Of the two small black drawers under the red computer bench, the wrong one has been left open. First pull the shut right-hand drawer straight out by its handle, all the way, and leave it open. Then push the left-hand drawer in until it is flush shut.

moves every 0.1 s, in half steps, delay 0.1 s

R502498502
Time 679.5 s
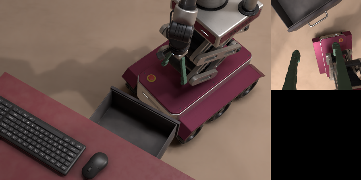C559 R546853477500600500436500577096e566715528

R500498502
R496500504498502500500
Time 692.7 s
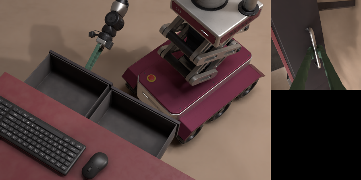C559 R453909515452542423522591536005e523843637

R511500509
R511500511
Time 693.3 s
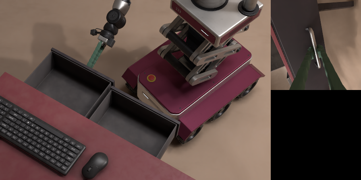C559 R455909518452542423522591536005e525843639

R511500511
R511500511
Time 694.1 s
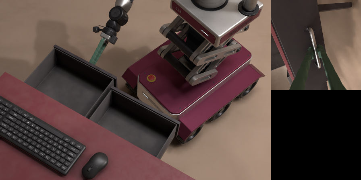C559 R457909522452542423522591536005e529843643

R511500511500500500500
R511500511
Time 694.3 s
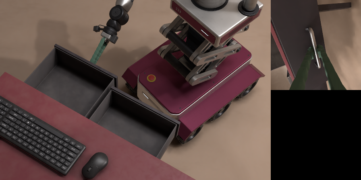C559 R458909523452542423522591536005e529843644

R511500511
R509500509
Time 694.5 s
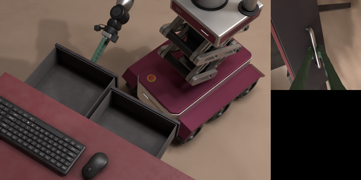C559 R459909525452542423522591536005e531843645

R511500509
R511500511
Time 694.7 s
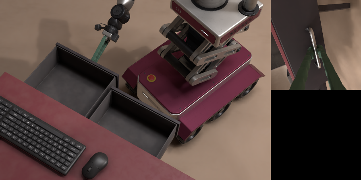C559 R459909525452542423522591536005e531843646

R511500511
R511500511
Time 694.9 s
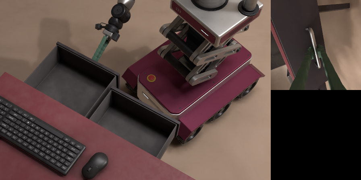C559 R460909526452542423522591536005e532842646

R511500511
R511500511
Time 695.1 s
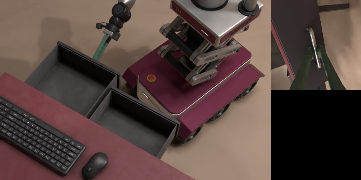C559 R461909527452542423522591536005e533842647

R509500509
R509500511
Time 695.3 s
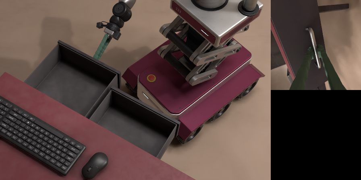C559 R461909528452542423522591536005e534842648

R511500511
R511500511
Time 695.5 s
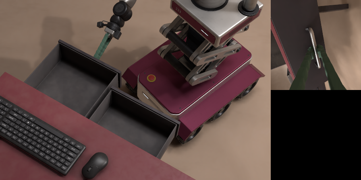C559 R462909530452542423522591536005e536842649

R511500511
R511500511
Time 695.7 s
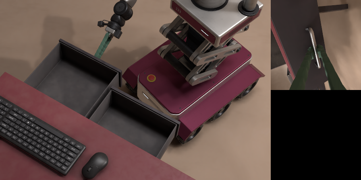C559 R463909531452542423522591536005e536842650

R511500511
R509500509
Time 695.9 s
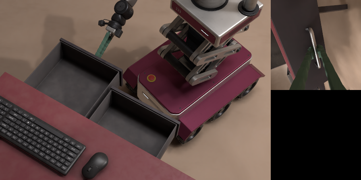C559 R463909532452542423522591536005e537842651

R509500511
R511500511
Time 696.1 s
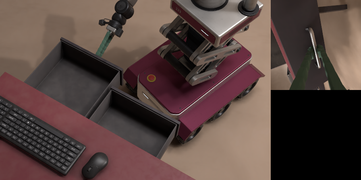C559 R464909533452542423522591536005e539842652

R511500511
R511500511
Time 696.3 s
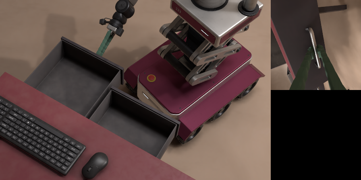C559 R465909534452542423522591536005e539842652

R511500511
R511500511
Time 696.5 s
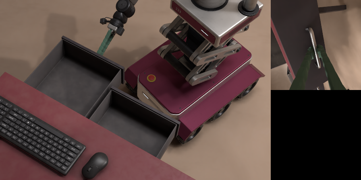C559 R465909535452542423522591536005e540842653

R509500511
R509500511
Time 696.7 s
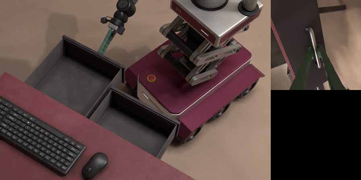C559 R466909536452542423522591536005e542842654

R509500511
R511500511
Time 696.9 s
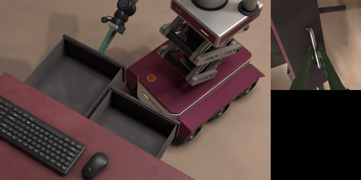C559 R466909537452542423522591536005e542842654

R511500511
R511500511
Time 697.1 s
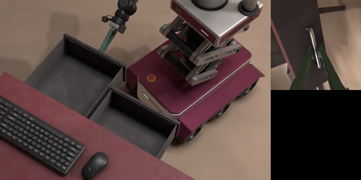C559 R467909538452542423522591536005e544841655

R509500511
R509500511
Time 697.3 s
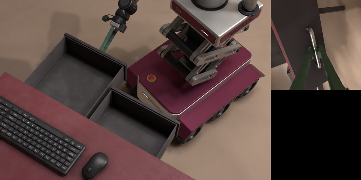C559 R468909539452542423522591536005e545841656

R511500511
R502498500
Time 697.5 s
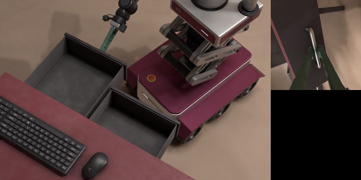C559 R468909539452542423522591536005e545841656

hold
hold
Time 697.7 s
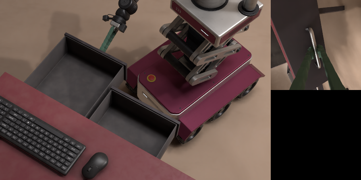C559 R468909539452542423522591536005e545841656

hold
hold
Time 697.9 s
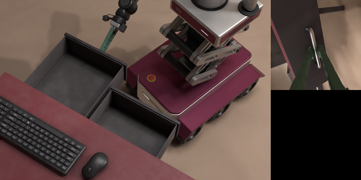C559 R468909539452542423522591536005e545841656

R504498502
R504498504
R506498506
hold
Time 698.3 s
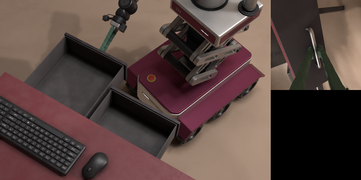C559 R468909539452542423522591536005e545841656

R507498508
R507498510
hold
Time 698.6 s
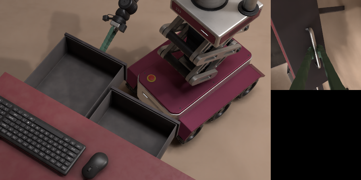C559 R468909539452542423522591536005e545841656

hold
R502498502
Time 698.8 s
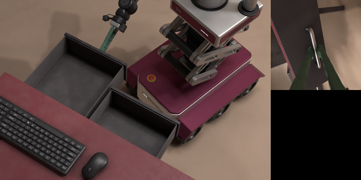C559 R468909539452542423522591536005e545841656

hold
hold
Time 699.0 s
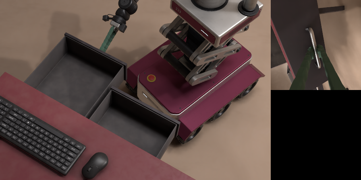C559 R468909539452542423522591536005e545841656

hold
R502498500
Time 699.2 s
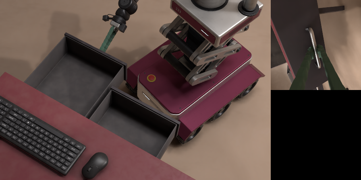C559 R468909539452542423522591536005e545841656

hold
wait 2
R502498500500500500524
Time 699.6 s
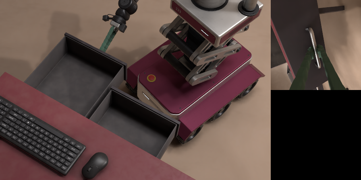C559 R468909539452542423522591536005e545841656

hold
hold
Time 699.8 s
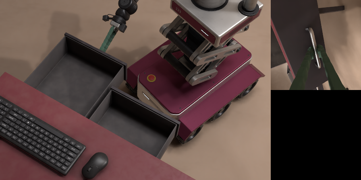C559 R468909539453542423522591536012e545841656

hold
R502498504
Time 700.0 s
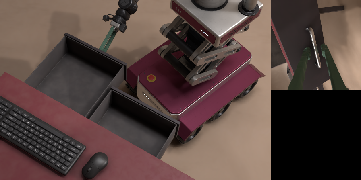C559 R468909539453542423522591536030e545841656

R507494514
R515492523
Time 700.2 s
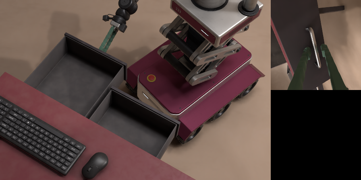C559 R468909540453542423522591536030e545841656

R514490525
R513490523
